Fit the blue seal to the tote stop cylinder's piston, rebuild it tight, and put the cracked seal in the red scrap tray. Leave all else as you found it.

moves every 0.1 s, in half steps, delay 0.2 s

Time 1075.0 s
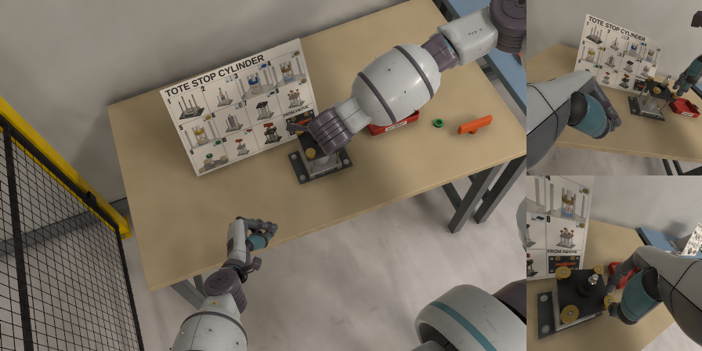C563 R516794424500600500530500595013t519533653i531581655m509554587e610706435 L470803362564564542555499417000t512444651i527445652m509446588e449711220

R496492516499464502500m500500503e532486507 Lm500500503
R494494515499464502500t501500500i496502499m500500502e537506511
R496498516499466502500
R497498516499466502500
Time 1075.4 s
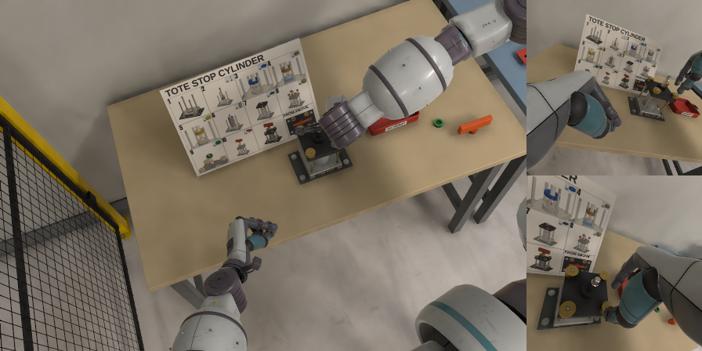C563 R515793426500600500504500600025t521526653i524589655m509554592e617704437 L470804362564564542555499417000t512444651i527445652m509446592e449711220

R495496517499464502500i499500500
R496500516499464502500
R495500517499464502500e537494505
R495500517499464502500
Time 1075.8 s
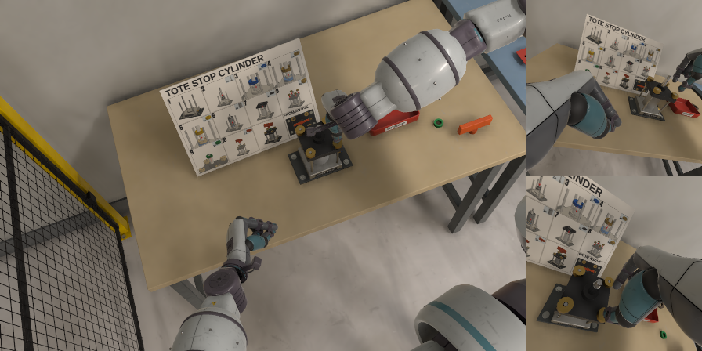C563 R514792430500600499478501597024t521527653i522589654m509554593e625705439 L470803362564564542555499417000t512444651i527445652m509446592e449711220

R495500517499464502500
R497508516499466502500
R495504517499466502500
R495504517499464502500e533498503
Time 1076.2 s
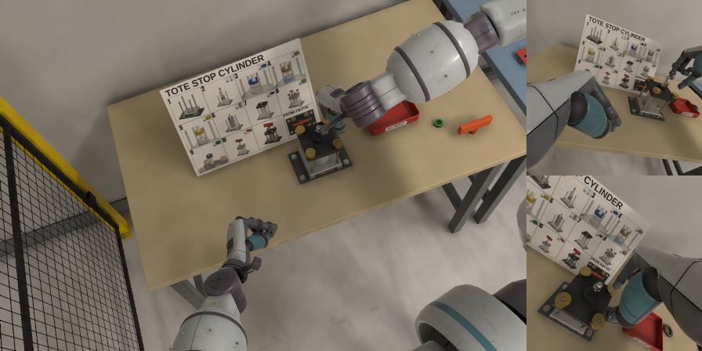C563 R513793433500600499453501588024t521527653i522589654m509554593e633704440 L470803362564564542555499417000t512444651i527445652m509446592e449711220

R495504517499464502500
R496504516499466502500
R496508516499466502500
R496508516499464502500
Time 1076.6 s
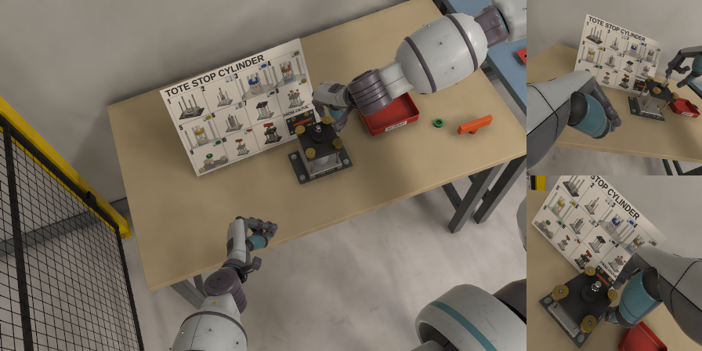C563 R512793437500600500431501572024t521527653i522589654m509554593e639704441 L470803362564564542555499417000t512444651i527445652m509446592e449711220

R496510516499464502500e519502502
R496510514499466502500e517498501
R497512512497466501500e511500500
R498512510498464499500
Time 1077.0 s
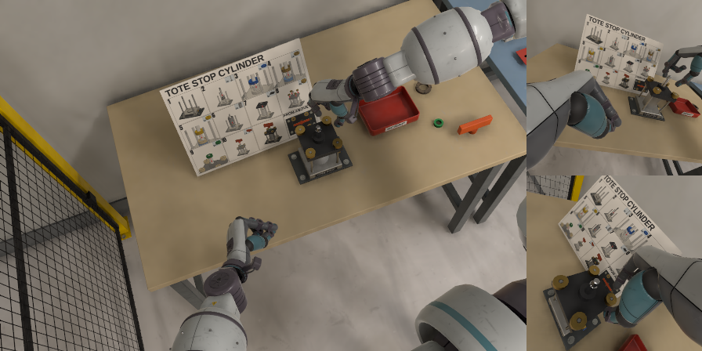C563 R511795440500600500416500554024t521527653i522589654m509554593e643705441 L470803362564564542555499417000t512444651i527445652m509446592e449711220

R499516508500464500500
R498516506499468502500
R498510504499480502500
hold
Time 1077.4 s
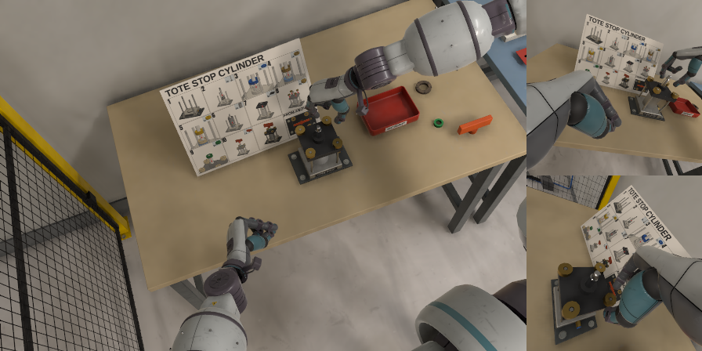C563 R510798442500600500404500528024t521527653i522589654m509554593e644706441 L470803362564564542555499417000t512444651i527445652m509446592e449711220

hold
hold
hold
hold
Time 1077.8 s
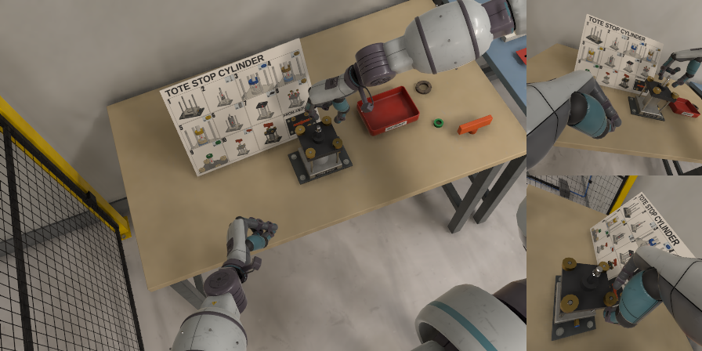C563 R510799442500600500403500525024t521527653i522589654m509554593e644707441 L470803362564564542555499417000t512444651i527445652m509446592e449711220

hold
R502500501
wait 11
R498504499t500502500i500498500
R498510499t500505500i500496500
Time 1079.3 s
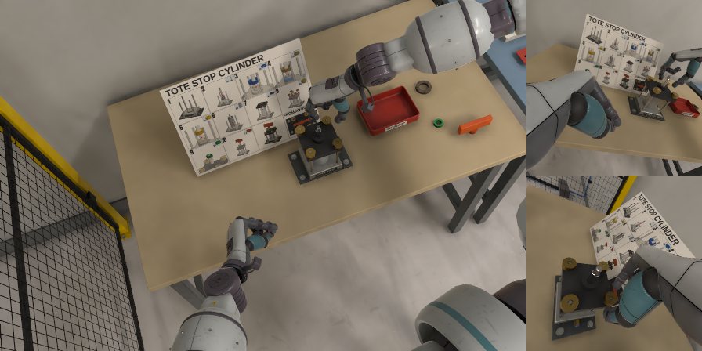C563 R510799442500600500403500525024t521527653i522589654m509554593e644707441 L470803362564564542555499417000t512444651i527445652m509446592e449711220

R498510499
R500508500t500504500i500496500
Rt500503500i501496500
Rt500503500i501496500
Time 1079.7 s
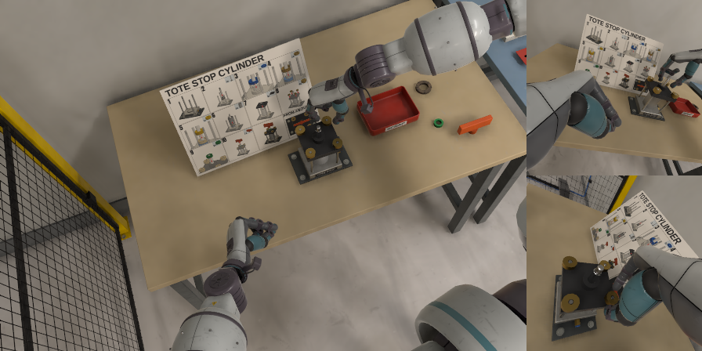C563 R510801442500600500403500525016t521532653i523585655m509554593e644708442 L470803362564564542555499417000t512444651i527445652m509446592e449711220

Rt500504500i501496500
Ri500496500
Rt500504500i500496500
Rt500499500i500501500
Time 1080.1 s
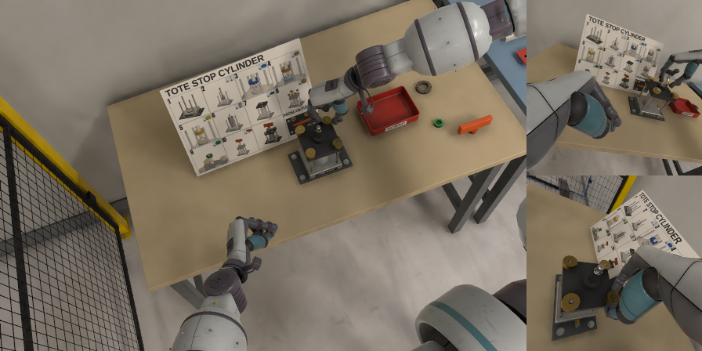C563 R510801442500600500403500525011t521535653i523580655m509554593e644708442 L470803362564564542555499417000t512444651i527445652m509446592e449711220

Rt501509498i501492498m500500499
R500500500500504500500t502518495i503483495m500500496
R499502497498526499500t503525492i504476492e501526503
R499500497500550500500m500500496e507562505
R500500500500568500500t504525492i503477492m500500496e498586504
R500500500501580498500m500500496
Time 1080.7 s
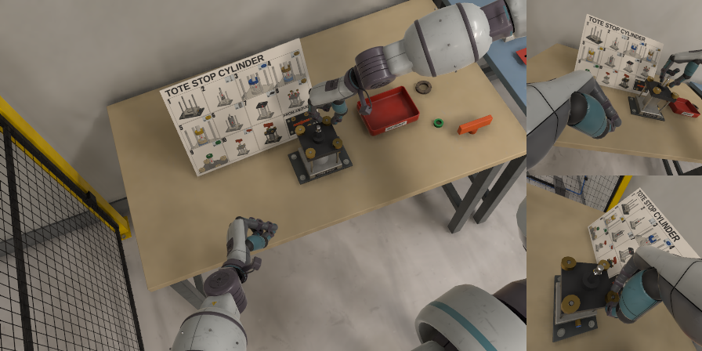C563 R510801442500600499407501537008t520537653i524578654m509554589e645714442 L470803362564564542555499417000t512444651i527445652m509446592e449711220

R500500500503588499500t506525492m500500496
R498500499503590499500m500500496
R500500500503576499500
R496500498503542497500t511525492m500500496
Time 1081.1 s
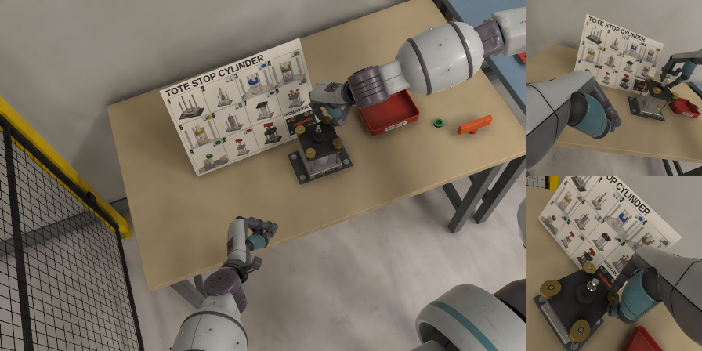C563 R511801442499600498451501587007t516538652i524577654m509554583e636724442 L470803362564564542555499417000t512444651i527445652m509446592e449711220

hold
R496498498501504498500
Rt513525492m500502499
hold
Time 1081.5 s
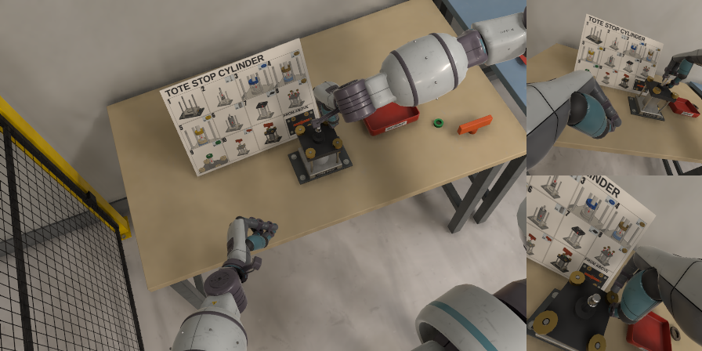C563 R511801442500600499467501595007t515538652i524576654m509554579e631725441 L470803362564564542555499417000t512444651i527445652m509446592e449711220

Rt514525492i503479493
hold
hold
Rt515526492i503480493
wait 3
Rt516526492
hold
hold
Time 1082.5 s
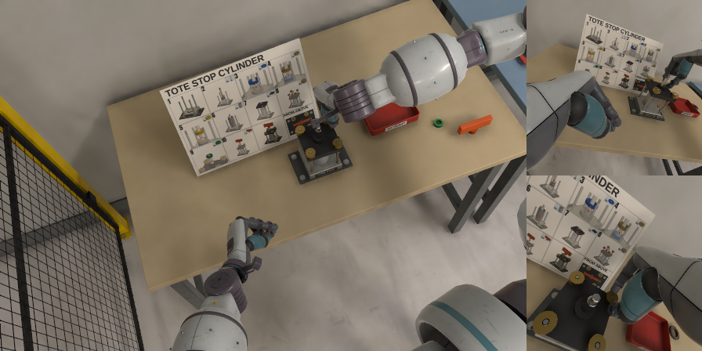C563 R511801442500600499468501595008t516538653i524577654m509556579e631725441 L470803362564564542555499417000t512444651i527445652m509446592e449711220

R494500498
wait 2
R494498498t515524493i503482494
Rt507511498i501492498
R494496498t499500500i499500500
R494492498t500499500i500501500
R494478498500500500500e496482500
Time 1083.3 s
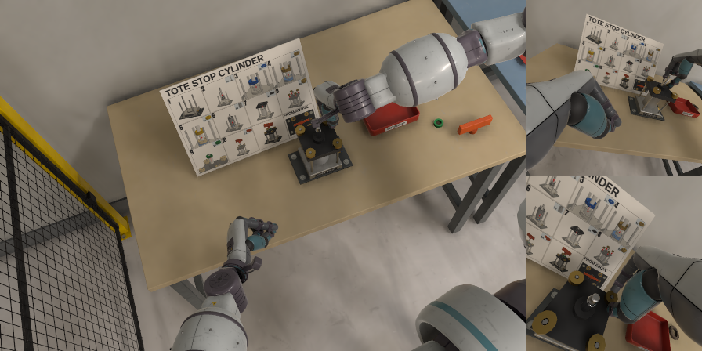C563 R511801442500600499468501595009t517537653i524577654m509556579e631725441 L470803362564564542555499417000t512444651i527445652m509446592e449711220

R497464497500498500500t501500500i500500499e497474501
R506462481500492500500t501498500i500502500m500500501e510476502
R516472461500486500500t502495500i499507500m500499506e519484502
R522486438500482500500t503492500i498510500m500498509e521490502
